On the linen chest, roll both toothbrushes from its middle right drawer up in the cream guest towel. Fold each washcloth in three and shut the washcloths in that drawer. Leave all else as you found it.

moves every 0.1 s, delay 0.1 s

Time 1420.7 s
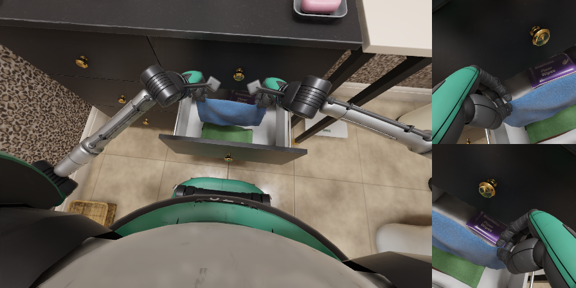C574 R533618320479598498511505599000t515545621i521558626m504557624r487552622l473555609e614563251 L489620325520598493489495401000t517455622i522439626m504443625r488447622l472446609e409587254 E506560

hold
Li498520492
hold
hold
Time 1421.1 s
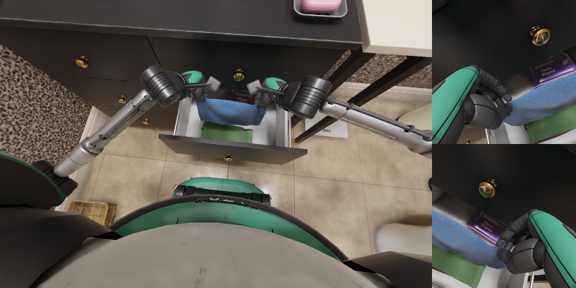C574 R533618320479598498511505599000t515545621i521558626m504557624r487552622l473555609e614563251 L489620325520598493489495401000t517455622i521439626m505443625r488448622l472446609e409587254 E506560

hold
hold
hold
hold
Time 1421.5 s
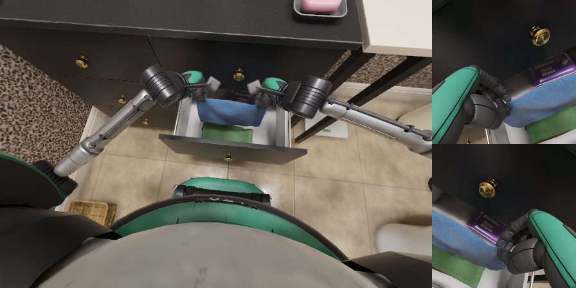C574 R533618320479598498511505599000t515545621i521558626m504557624r487552622l473555609e614563251 L489620325520598493489495401000t516455622i520439626m505443625r488448622l472446609e409587254 E506560

hold
hold
hold
hold
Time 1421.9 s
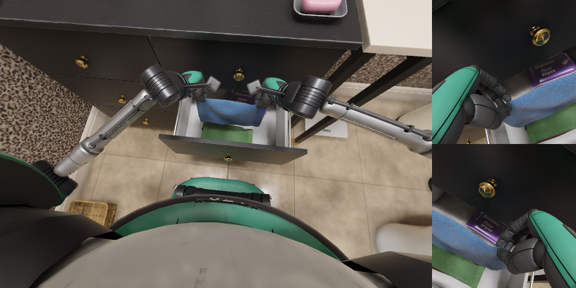C574 R533618320479598498511505599000t515545621i521558626m504557624r487552622l473555609e614563251 L489620325520598493489495401000t516455622i520439626m505443625r488448622l472446609e409587254 E506560

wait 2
R499502501 L499502501501500500500
R499505502 L499504502
R499509502502499500500 L499508503502500500500
R499511503503499499500 L499511504503500500500
R499514504503500499500 L498514505503500500500
